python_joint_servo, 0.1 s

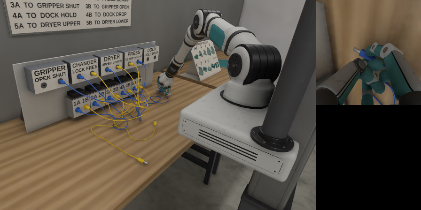R joints 40 72 64 -143 -20 -21, 687 -454 23, 48 -13 -87, -53 75 -40, 29, tips 0 28 98, 9 -7 145, 16 22 108, -10 7 145, 15 5 118. Torso joints 784. Base. Camera -81 675 593, 51 -74 -45, -80 -60 9
arm.servo_j([0.696, 1.251, 1.120, -2.493, -0.356, -0.374])
arm.gripper.move(0.029)
arm.move_thumb(0.000, 0.028, 0.098)
arm.move_index(0.009, -0.007, 0.145)
arm.move_middle(0.016, 0.022, 0.108)
arm.move_ring(-0.010, 0.007, 0.145)
arm.move_little(0.015, 0.005, 0.118)
torso.move(0.784)
base.move(0.000, 0.000, 0.000)

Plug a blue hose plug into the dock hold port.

arm.servo_j([0.698, 1.178, 1.171, -2.508, -0.378, -0.359])
arm.gripper.move(0.026)
arm.move_thumb(0.000, 0.028, 0.100)
arm.move_index(-0.007, 0.002, 0.133)
arm.move_ring(0.005, -0.005, 0.133)
arm.move_little(0.016, 0.005, 0.116)
